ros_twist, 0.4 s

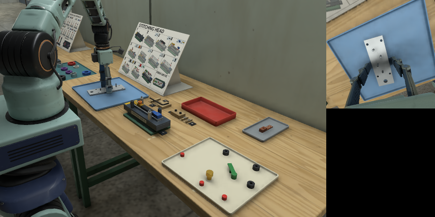R 433 440 27, 0 0 -100, -18 -98 0, 76. Base. Camera -107 -693 522, 55 71 -45, 79 -61 1

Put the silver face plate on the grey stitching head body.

twist: {linear: {x: 0.000, y: 0.000, z: 0.000}, angular: {x: 0.00, y: 0.00, z: 0.00}}
gripper: {position: 0.049}
cmd_vel: {linear: {x: 0.000, y: 0.000}, angular: {z: 0.000}}
